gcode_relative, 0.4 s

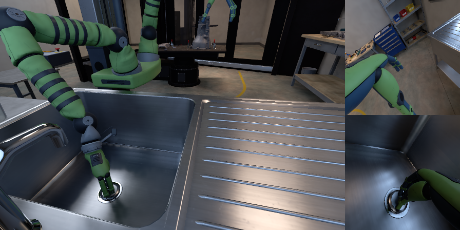R 219 -741 640, -2 1 -100, 64 -77 -2, 23, tips 15 23 147, 23 61 144, 7 61 144. L 554 -78 1166, 0 0 -100, -100 0 0, 118, tips 15 27 141, 23 -110 144, 6 -110 144. Camera 561 -1066 1164, -22 84 -49, 97 23 -3

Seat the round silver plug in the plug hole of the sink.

T1 G91 G1 X0.1 Y0.0 Z0.0 A0.0 B0.0 C0.0 S38.1
T1 M100 (thumb) -0.1 -8.9 0.1
T1 M100 (index) 0.2 6.8 0.3
T1 M100 (middle) 0.0 5.7 0.3
